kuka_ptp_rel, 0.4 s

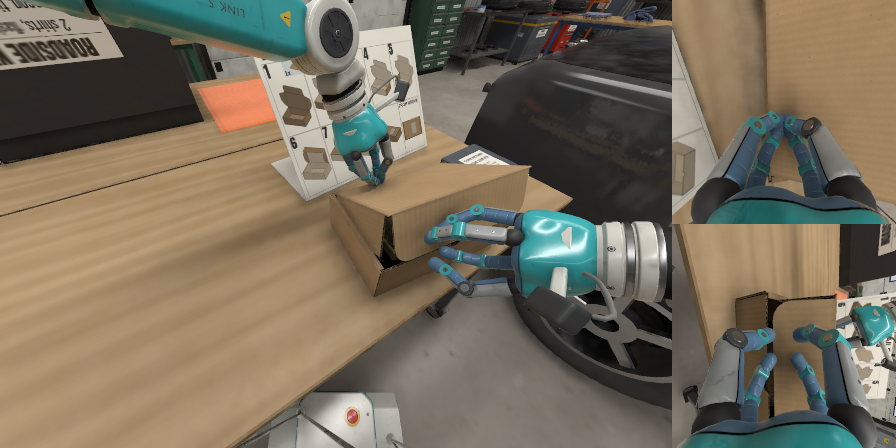R joints 12 58 -58 131 12 -29 93, 321 -133 922, 50 68 -55, 86 -33 38, 29, tips 0 -22 123, 22 0 123, 0 20 122, -21 0 123. L joints 74 11 -83 57 -84 52 -55, 487 -73 904, -2 -42 -91, -32 -86 41, 0, tips 0 5 124, 6 0 123, 0 -6 124, -5 0 123. Torso joints 556. Base. Head 0 48. Camera 154 0 1149, 67 0 -74, 0 -100 0

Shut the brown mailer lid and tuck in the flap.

R: PTP_REL {A1 9.46, A2 0.76, A3 -4.04, A4 0.05, A5 13.27, A6 -7.40, A7 0.09}
R: GRIP(37.1)
R: SET_middle({middle_x 0.0, middle_y 2.7, middle_z 0.5})
R: SET_ring({ring_x -2.3, ring_y 0.0, ring_z 0.9})
L: PTP_REL {A1 0.34, A2 0.37, A3 -0.61, A4 1.25, A5 -0.86, A6 -0.39, A7 1.32}
